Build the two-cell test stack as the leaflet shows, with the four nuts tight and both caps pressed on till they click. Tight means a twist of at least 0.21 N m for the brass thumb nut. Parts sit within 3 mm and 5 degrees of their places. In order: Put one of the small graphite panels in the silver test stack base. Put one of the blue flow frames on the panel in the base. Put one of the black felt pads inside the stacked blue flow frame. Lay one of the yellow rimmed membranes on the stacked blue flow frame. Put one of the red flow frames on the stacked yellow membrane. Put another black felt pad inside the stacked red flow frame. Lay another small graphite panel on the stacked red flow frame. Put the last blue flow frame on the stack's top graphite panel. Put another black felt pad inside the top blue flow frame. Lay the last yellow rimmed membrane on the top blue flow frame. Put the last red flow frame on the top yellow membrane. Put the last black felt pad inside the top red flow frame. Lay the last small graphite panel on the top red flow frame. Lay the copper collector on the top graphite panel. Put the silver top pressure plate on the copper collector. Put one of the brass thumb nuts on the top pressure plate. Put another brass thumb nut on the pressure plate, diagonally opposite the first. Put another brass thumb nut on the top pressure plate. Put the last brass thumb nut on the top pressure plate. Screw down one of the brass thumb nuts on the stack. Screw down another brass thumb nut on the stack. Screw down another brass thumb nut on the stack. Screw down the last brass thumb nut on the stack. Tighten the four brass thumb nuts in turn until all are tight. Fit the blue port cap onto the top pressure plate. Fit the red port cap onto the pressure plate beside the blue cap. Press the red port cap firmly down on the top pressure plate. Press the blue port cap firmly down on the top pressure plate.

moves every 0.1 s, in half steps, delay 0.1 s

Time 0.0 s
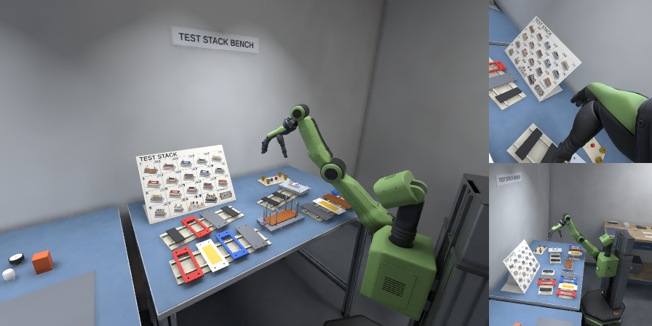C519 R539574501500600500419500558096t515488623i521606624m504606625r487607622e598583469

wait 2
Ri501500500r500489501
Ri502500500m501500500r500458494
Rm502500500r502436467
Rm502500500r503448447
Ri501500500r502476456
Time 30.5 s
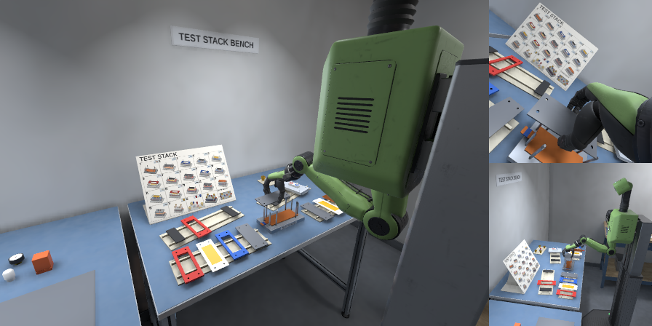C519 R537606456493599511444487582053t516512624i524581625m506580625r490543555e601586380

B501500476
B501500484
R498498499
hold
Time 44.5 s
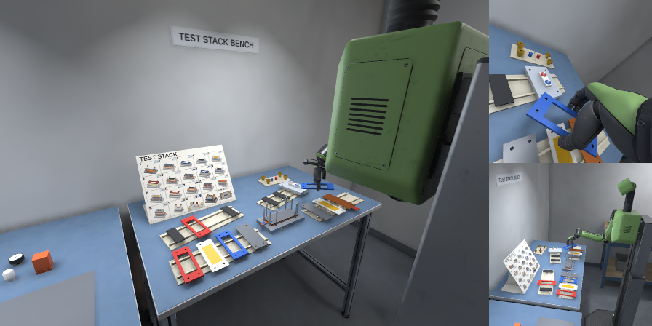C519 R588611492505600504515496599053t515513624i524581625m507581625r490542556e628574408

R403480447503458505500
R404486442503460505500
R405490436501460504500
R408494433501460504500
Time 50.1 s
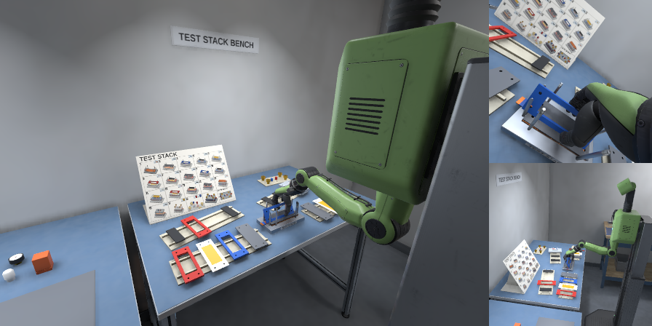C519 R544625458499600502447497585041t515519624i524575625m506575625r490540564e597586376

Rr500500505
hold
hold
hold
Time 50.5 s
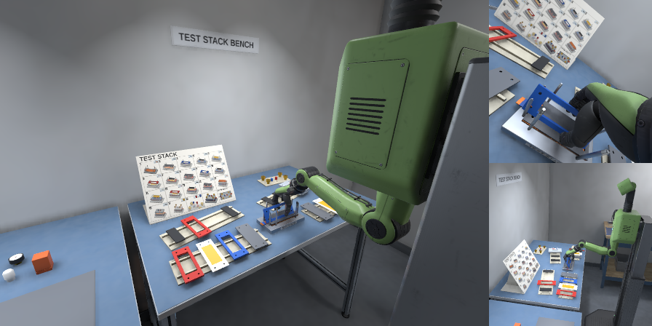C519 R544625458499600503447497585041t515519624i524575625m506575625r490540567e597586376

R497508497
R497512497r500500502
R497518495496500499500
R497522495
R498526492
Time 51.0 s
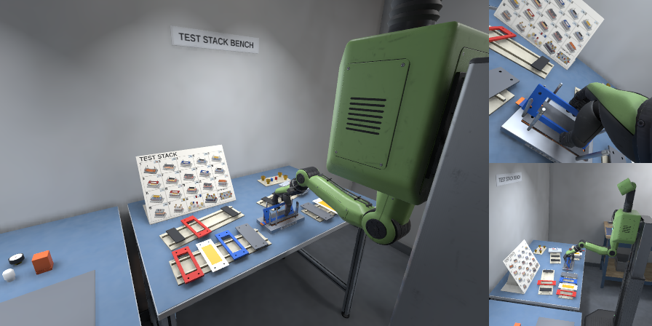C519 R543625458499600503447497585041t515519624i524575625m506575625r490540566e597586376

R498528490
R498530490
R498530490492502500500
R497530488
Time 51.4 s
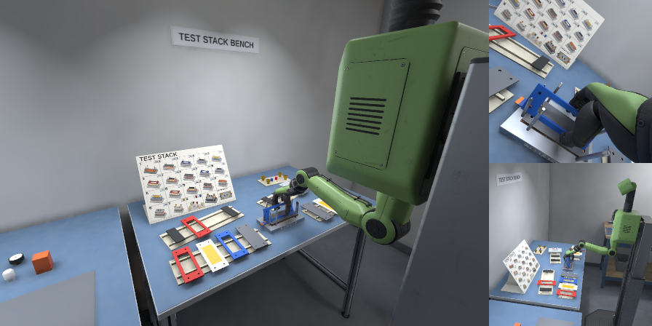C519 R543625458499600504446496584041t515519624i524575625m506575625r490540564e597586377

hold
Rr500500506
hold
Rr500500507
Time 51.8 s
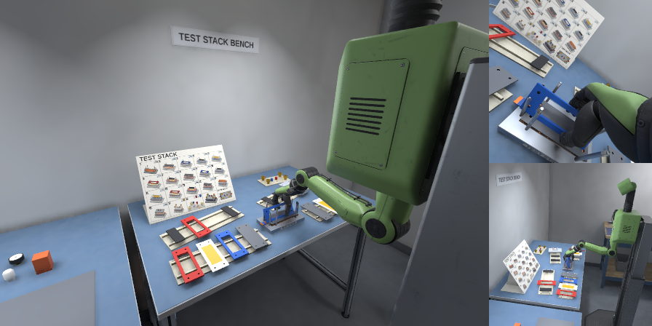C519 R544625459500600504447497585041t515519624i524575625m506575625r490540564e598586377

Rt500498500i500502500m500502500
Rt500490500i500510500m500510500
Rt500487500i500513500m500513500r500500507
Rt500489500i500511500
hold
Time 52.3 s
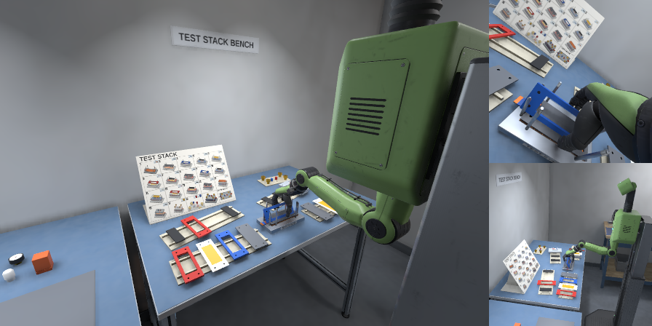C519 R544625459499600504447497585065t515507624i524587625m506587625r490540565e598586377

Rr500500507
hold
R492524485
R492516485r500501507
R493496487
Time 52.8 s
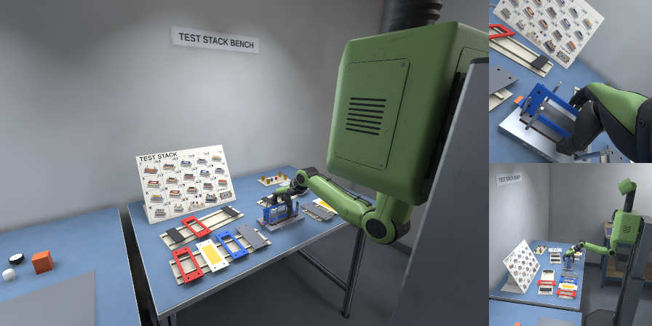C519 R544625458500600503447497585068t515505624i524588625m506588625r490539566e598586377

R493472489
R490444494
R491426496r500500496
R495436497r500500495
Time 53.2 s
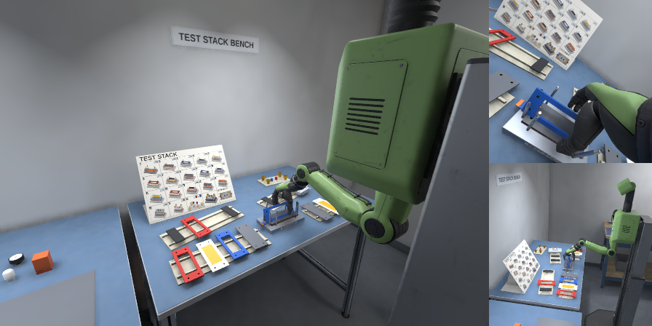C519 R544617457499600501447499585068t515505624i524589625m506588625r490540572e596586378

R498456499r500500495
R498476500
hold
hold
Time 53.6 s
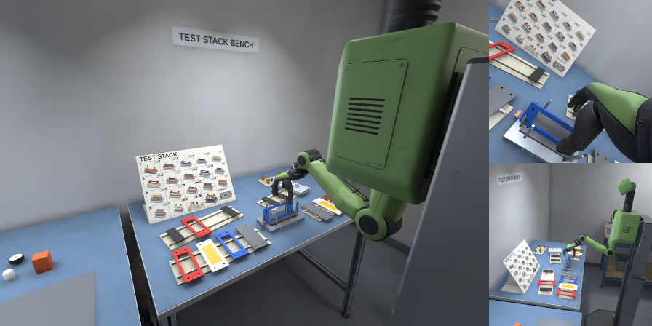C519 R543608457499600500447499585068t515505624i524589625m506588625r490540566e594586380

R500500498
hold
R500498500
R500492500
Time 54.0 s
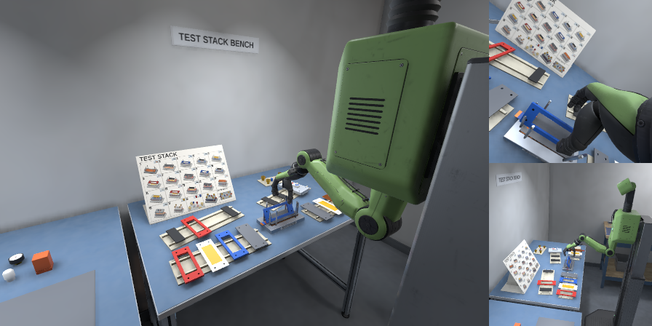C519 R543608457499600500447499585068t515505624i524589625m506588625r490540566e594586380

R500484500
R500478500
R500478500
R500486500
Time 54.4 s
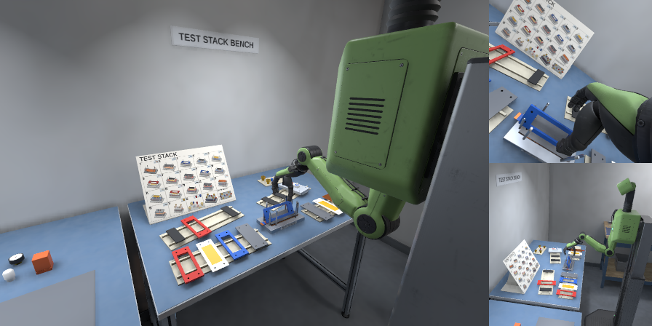C519 R543604457499600500447499585068t515505624i524589625m506588625r490540566e593586381

hold
hold
hold
B500500507
B500500523
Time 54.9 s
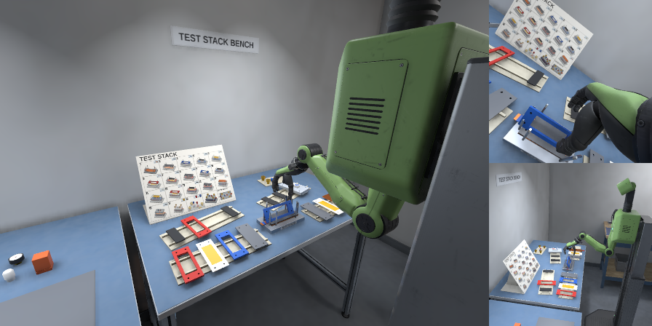C519 R543603457499600500447499585068t515505624i524589625m506588625r490540566e593586381

B500500540
R496502499 B500500547
B500500542
R500500500500500500500 B500500526
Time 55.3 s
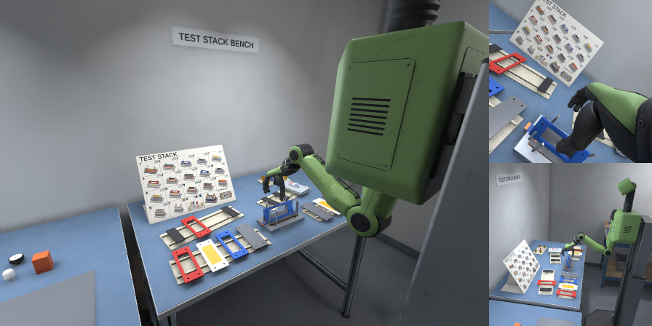C519 R529604453499600500438499578068t515505624i524589625m506588625r490540566e587586383

hold
hold
hold
hold
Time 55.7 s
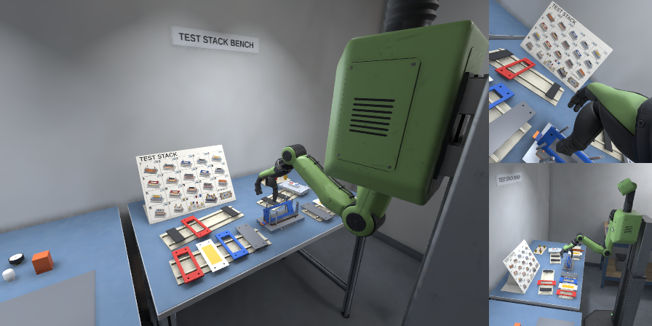C519 R526604451499600500435499576068t515505624i524589625m506588625r490540566e586586384

hold
hold
Rt516506501i501509499m500505501r500500501
Rt544532494i501527493m500519501r500500518
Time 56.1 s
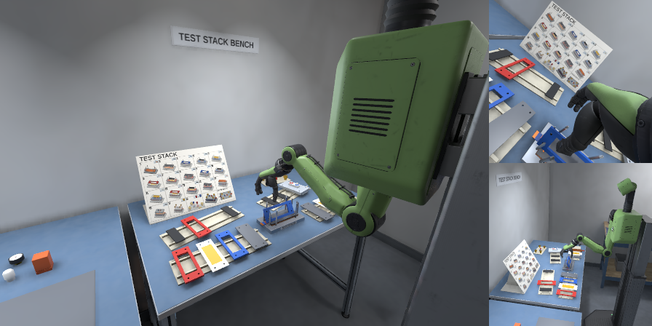C519 R526604452499600500435499576068t515505624i524589625m506588625r490540566e586586384

Rt555557478i502540484m499539496r497523546
Rt538575460i502542476m499553481r493574548
Rt500572455i501525483m498545476r493601514
Rt486547468i501512490r496582486
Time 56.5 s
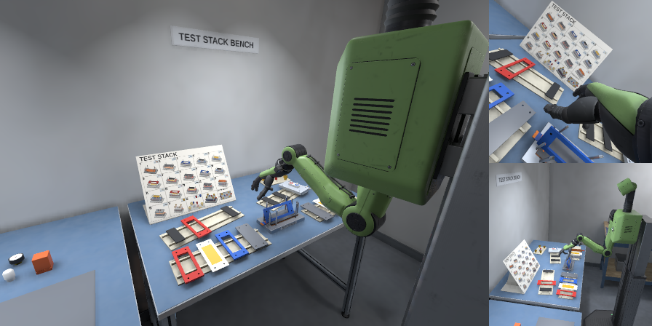C519 R526604451499600500436499576051t575569598i526634607m505636617r485583621e586586384

Rt484523483i500506494m499505495r500530486
Rt492505499i501500500m500489509r500504497
Rt495493509i502490509m500448523r501471516
Rt490485517i502479517m501403499r504422507
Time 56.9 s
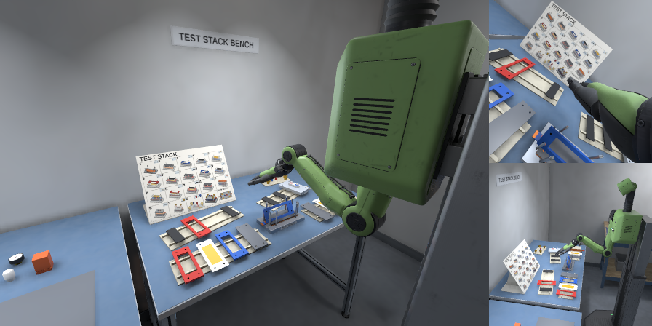C519 R526604452499600500435499576025t558602576i527640601m504644611r483637605e586586384

Rt481480516i502479515m501405457r507403468
Rt480484510i501480512m501441442r506430442
Rt484490506i500489506r503474450
Rt493495501i500492503
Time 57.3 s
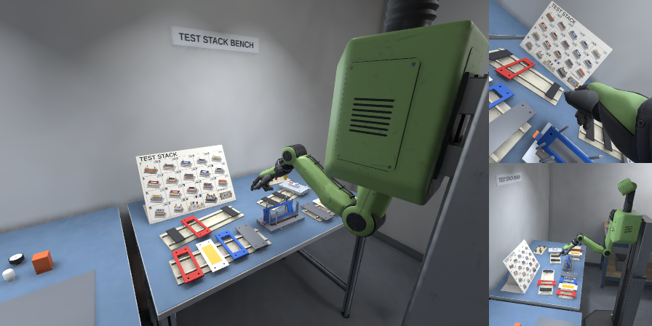C519 R526604451499600500435499576000t537582594i529615619m505540575r490536572e586586384

Rt498497501m500500493r500500494
R501500498500500498500m500501495r500501496
R507500486494496493500t500499500
R514500472489492486500r500501498
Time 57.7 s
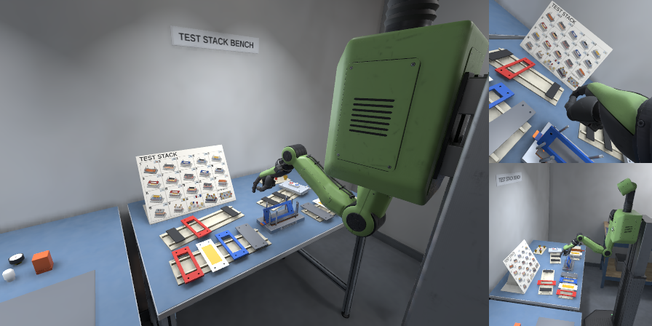C519 R527604451500600499435501576000t533579595i529610621m506540564r490537560e586586384

R525500451480486478500
R533500439473482472500
R529498448476484477500
R521498466484488483500
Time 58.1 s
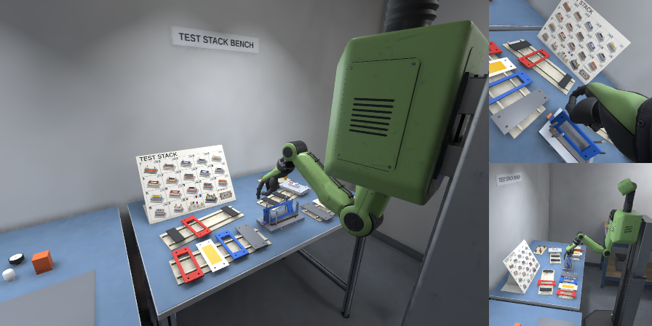C519 R533604440517597485429523567000t533578595i529610621m506540564r490537559e583585383

R510498483
R503498493495498497500
R500500498
hold
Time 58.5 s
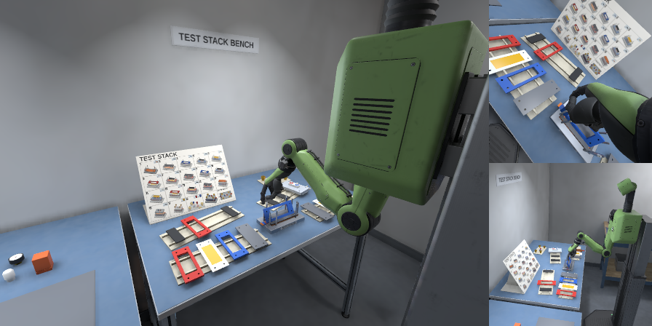C519 R535603436523595480428530563000t533579595i529610621m506540564r490537559e583585384

hold
hold
R500508500
R500516500502500501500
R500528500
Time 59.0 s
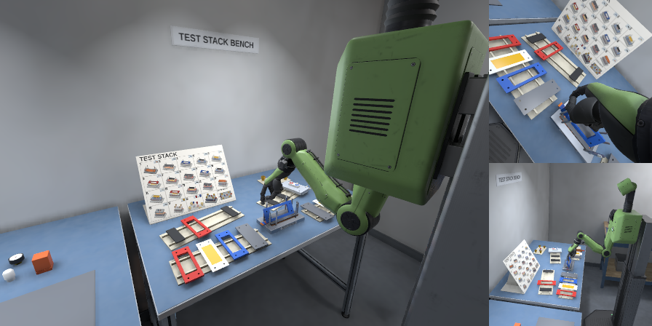C519 R535604436523595480428530563000t533579595i529610621m506540564r490537559e583585383

R500538500500502500500
R500542500
R500540500
R500534500
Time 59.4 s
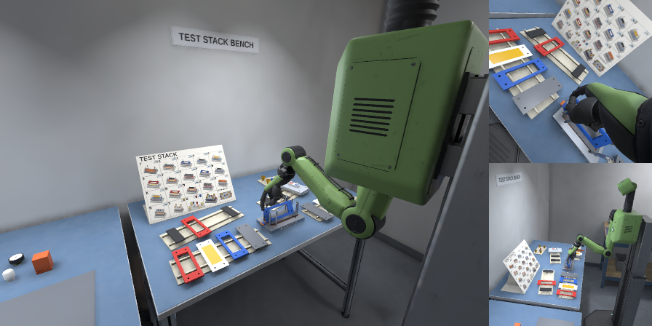C519 R535612436523595480429530563000t533579595i529610621m506540564r490537559e586586380

R500528500
R500520500
R500514500
R500510500500502500500
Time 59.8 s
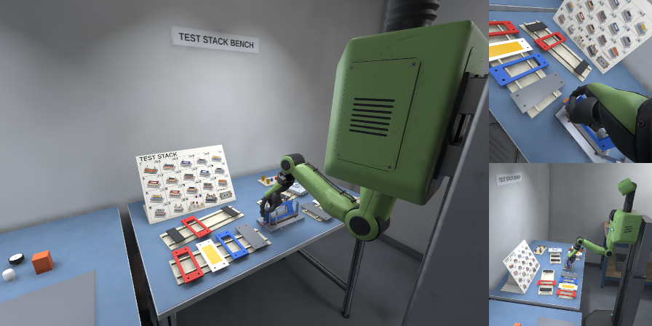C519 R535618436523595480429530563000t533579595i529610621m506540564r490537559e587586379

R500510500
R502506500500502500500
R504500501500504500500
R504498501
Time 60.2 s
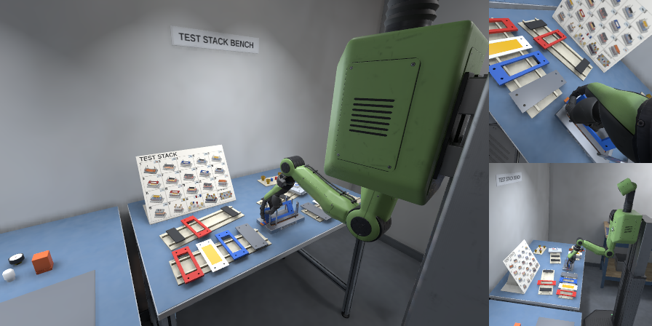C519 R535620436522595480430530564000t533579595i529610621m506540564r490537559e588586379

R504500501500504500500
R505500503
R505500503500504500500
R504502501500504500500
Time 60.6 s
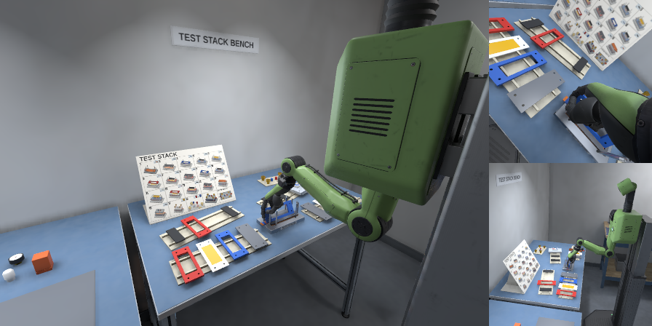C519 R536619437522595479431530566000t533579595i529610621m506540564r490537559e588586379

R506502501500504500500
R508504500500504500500
R508504498500504500500
R508506498498504500500
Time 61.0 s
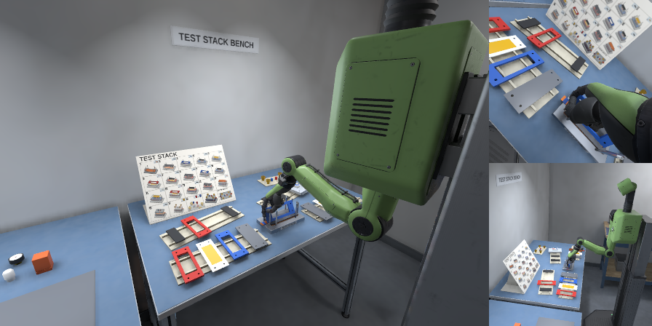C519 R537619438521596480433529568000t533579595i529610621m505540564r490537559e589586379

R508506498498504500500
R507506496498504500500
R507506496498504499500
R507506496498504499500
